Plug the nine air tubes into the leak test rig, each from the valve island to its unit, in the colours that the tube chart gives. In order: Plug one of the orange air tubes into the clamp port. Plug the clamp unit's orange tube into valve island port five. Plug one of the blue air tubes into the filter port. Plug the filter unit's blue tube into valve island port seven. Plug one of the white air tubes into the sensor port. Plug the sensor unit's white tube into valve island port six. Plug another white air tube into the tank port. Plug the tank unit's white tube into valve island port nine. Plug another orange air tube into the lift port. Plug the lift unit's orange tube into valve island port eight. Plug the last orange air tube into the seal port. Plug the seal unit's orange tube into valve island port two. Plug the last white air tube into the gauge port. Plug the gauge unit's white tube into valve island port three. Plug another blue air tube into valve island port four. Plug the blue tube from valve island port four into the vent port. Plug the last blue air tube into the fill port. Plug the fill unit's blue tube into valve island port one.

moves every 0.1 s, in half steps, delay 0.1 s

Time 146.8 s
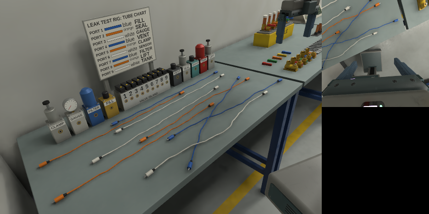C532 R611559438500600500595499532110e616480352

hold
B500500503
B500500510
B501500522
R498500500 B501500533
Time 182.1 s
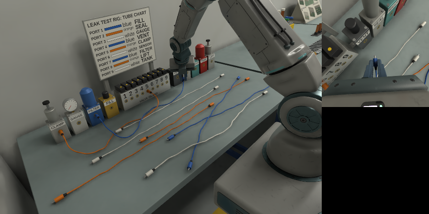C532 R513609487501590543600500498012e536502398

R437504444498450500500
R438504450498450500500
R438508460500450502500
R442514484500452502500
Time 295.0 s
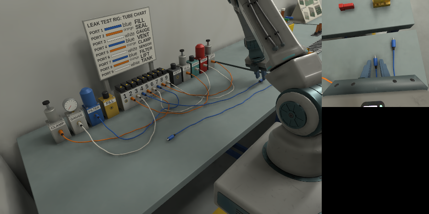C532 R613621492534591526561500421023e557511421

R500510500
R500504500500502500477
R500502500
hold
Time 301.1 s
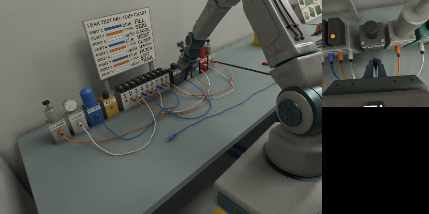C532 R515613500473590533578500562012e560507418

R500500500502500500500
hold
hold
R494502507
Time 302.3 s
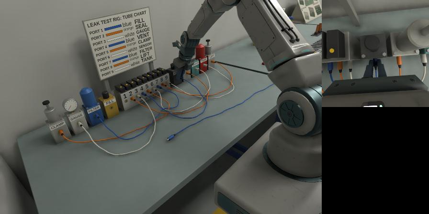C532 R511613505475591532577500563012e557511421

hold
hold
R500500498500500500511
hold
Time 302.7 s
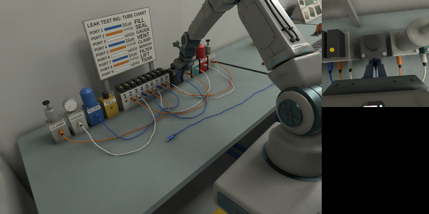C532 R511613505474591533577499563012e557511421

hold
hold
R506490493500498500500
R513472479500496500500
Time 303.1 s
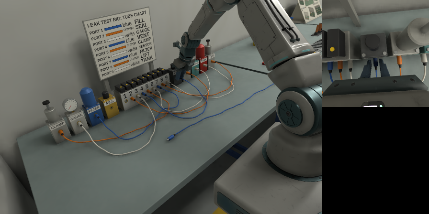C532 R511614505474591533577499563023e557511421

R512464449500486500500
R501470418500470500500
R491480399500456500500
R485488391500450500500
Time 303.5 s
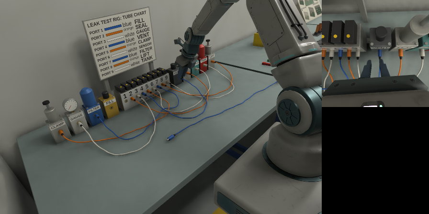C532 R513608494470590530569499572023e564503415

R481494391498448500500
R481496391498446500500
R481496391498446501500
R479496390498446501500
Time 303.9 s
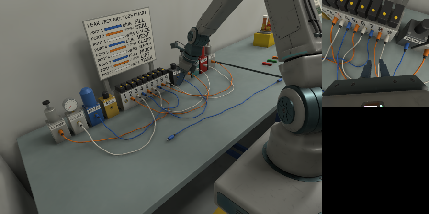C532 R509606471462591517537499593023e573497409

R479496392500446500500
R479496392500446500500
R479494390498448500500
R481494391498448500500e504490484
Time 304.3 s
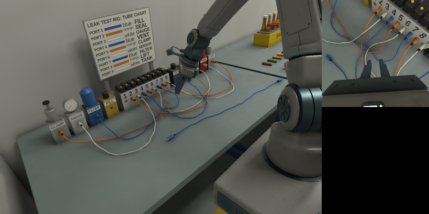C532 R504605447458591501498499600023e579494405

R481496391500446500500e499492487
R479496392500446502500e498494491
R481500392498448501500e493498496
R481506391498450500500e485502503
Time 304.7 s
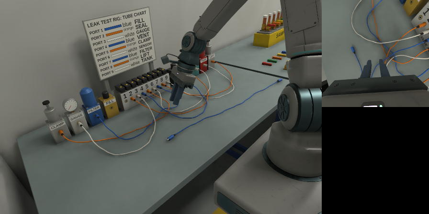C532 R500604424461591484459498591023e579492402

R483524401500460500500
R484550420500474500500
R489562444498486500500
R494554466
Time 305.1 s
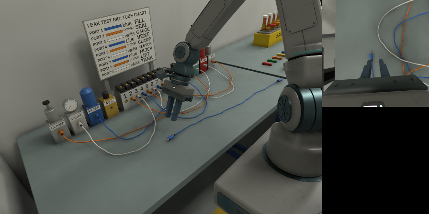C532 R496610403468591474434499575023e574494404

R498534481
R500514492
hold
hold
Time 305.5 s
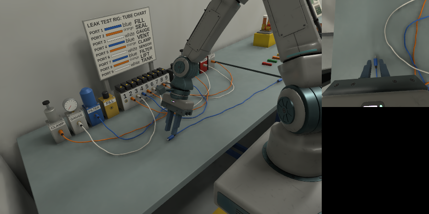C532 R495618397469591472433499574023e569497409

R500516502
R500530502500500502500
R500530500
R502520500
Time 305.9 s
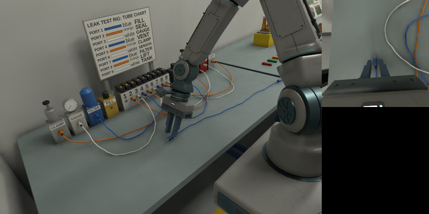C532 R495622398468591472433499574023e567499411

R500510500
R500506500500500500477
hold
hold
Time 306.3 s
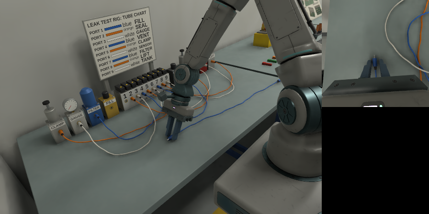C532 R495625398468590472433499574012e566501414

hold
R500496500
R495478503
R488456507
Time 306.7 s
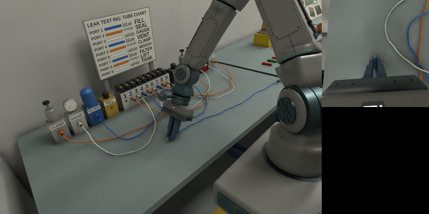C532 R495624398468590472433499574012e566501413

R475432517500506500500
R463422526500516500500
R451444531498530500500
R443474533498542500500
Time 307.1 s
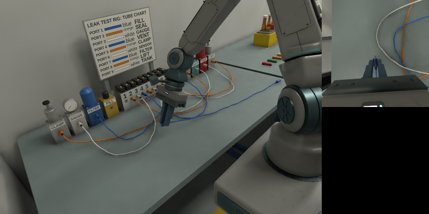C532 R489609402466591475439499579012e569495406

R438494536500548500500
R440500535500550500500
R443502533500550500500
R444504536502550500500
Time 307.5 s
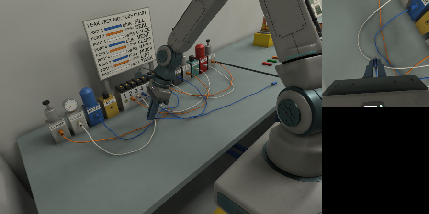C532 R476608410459590488471500596011e561493401

R444504534502550500500
R444504534500550500500
R444504536500550500500
R442504535502550499500
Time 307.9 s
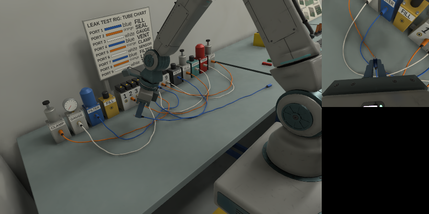C532 R463609418457590503509501600011e548494394

R443502533502550499500
R443502533502550500500
R445506538502550500500
R445510540502550500500
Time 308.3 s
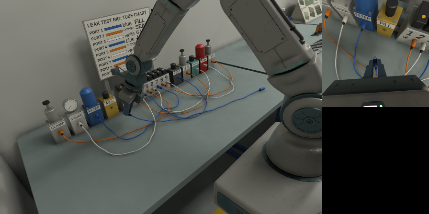C532 R451609425461590519545500589011e531497383

R447514541502550500500
R452518544500546500500
R461518542500534500500
R471514534502520500500
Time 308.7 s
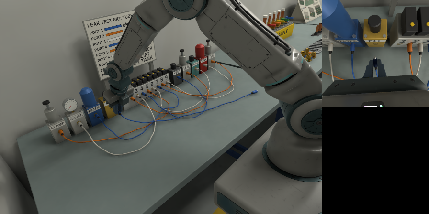C532 R440612434470590531573501568011e515506373

R485506519502508500500
hold
R501500502
hold
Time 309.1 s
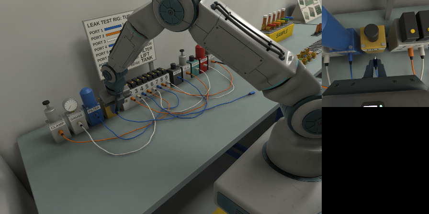C532 R437613438472590533577500564011e509512373

R502500499
R512498486
R521496474499500498500
R526498467490500491500
R528502468483500486500
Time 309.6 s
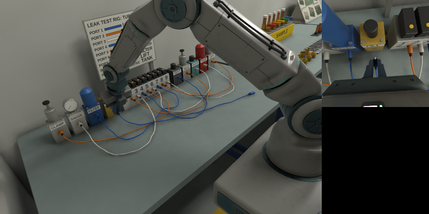C532 R439613435473590533577500564011e511510371

R525510475476500480500
R518518478474500479500
R512528486481500485500
R506534493490500491500
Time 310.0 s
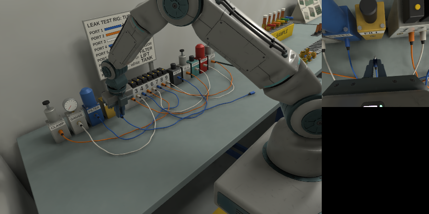C532 R444615429485597518577500564011e512510375

R502534499
R500530500
R500516500
R500504500500500500540
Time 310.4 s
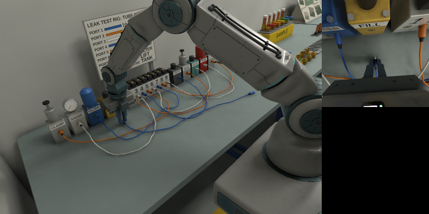C532 R445622428489598514577500564011e509514378

R500500500500500500540
R500500500500500500540
hold
R500498500501500502500
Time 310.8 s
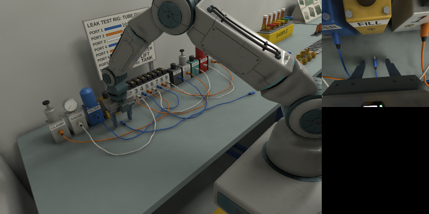C532 R445623428489598514577500564060e509515378

R500486500507500506500
R502472500514500512500
R502460499519500517500
R502454499522502520500
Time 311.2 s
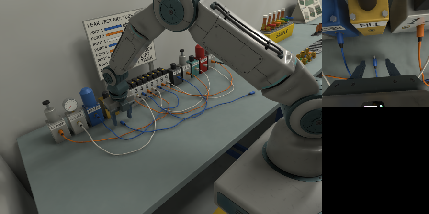C532 R445620428484597519577500564060e510511375

R500460498521500515500
R500472498514500510500
R500488502507500506500
hold
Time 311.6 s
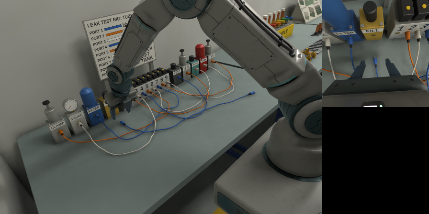C532 R445612428474591532577500564060e515505367

R500500500
hold
hold
hold
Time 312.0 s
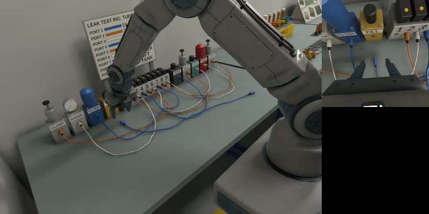C532 R445611428473590533577500564060e515504366

hold
hold
hold
hold
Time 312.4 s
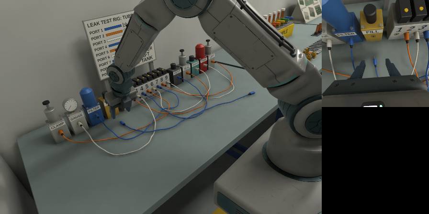C532 R445611428473590533577500564060e515504366

hold
hold
hold
hold
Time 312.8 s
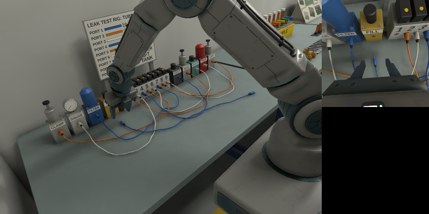C532 R445611428473590533577500564060e515504366

hold
hold
hold
hold
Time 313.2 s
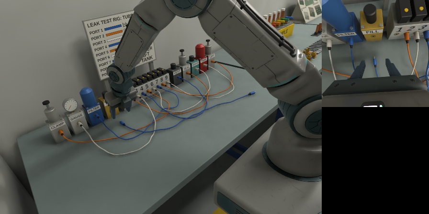C532 R445611428473590533577500564060e515504366

hold
hold
hold
hold
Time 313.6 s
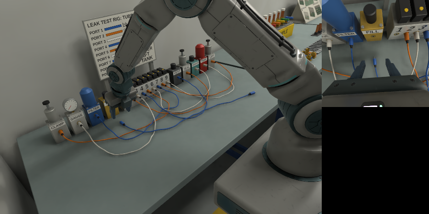C532 R445611428473590533577500564060e515504366

hold
hold
hold
R498514500500500500480
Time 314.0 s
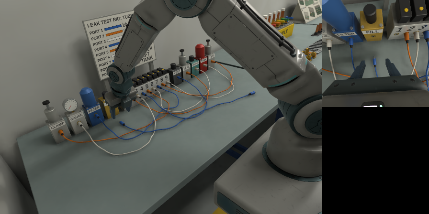C532 R445611428473590533577500564060e515504366

R498526500500498500463
R496530499500496500500
R499522498
R499512498
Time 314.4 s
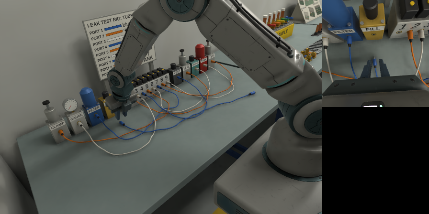C532 R444616428472591532576500565023e513506367

hold
hold
hold
R500516500500498500500
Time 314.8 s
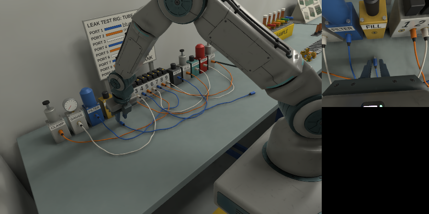C532 R444618428472590532576500565023e512507368

R500530498500496500500
R500530500500496500500
R500520500
R500512498
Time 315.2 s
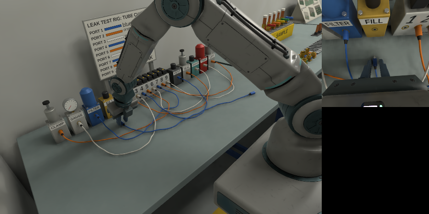C532 R444622428471590532575500567023e511509369

R500506500
hold
hold
R500500500500500500478
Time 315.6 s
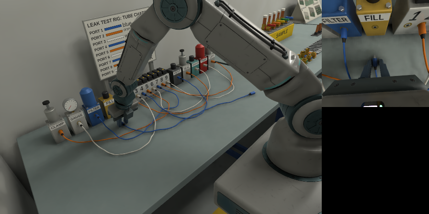C532 R444624427471590532574500567023e510510370

hold
hold
hold
R500496500
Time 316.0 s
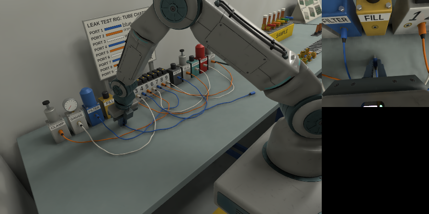C532 R444624427471590532574500567011e510510370

R500482502
R497462505
R496438509
R492428515500502500500
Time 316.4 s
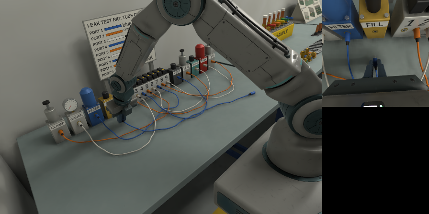C532 R443618428471590532574500567011e512508369

R483462527500506500500
R474504539500508500500
R471522542
R476512533
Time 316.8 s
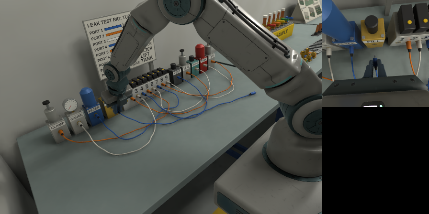C532 R439613435473591533577500564011e512508370

R488504518
hold
hold
R500498500
hold
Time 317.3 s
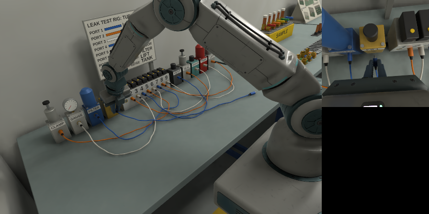C532 R437614438473590533577500564011e510512374

hold
R492500506
R487500513
R484500517
R484498517502502500500
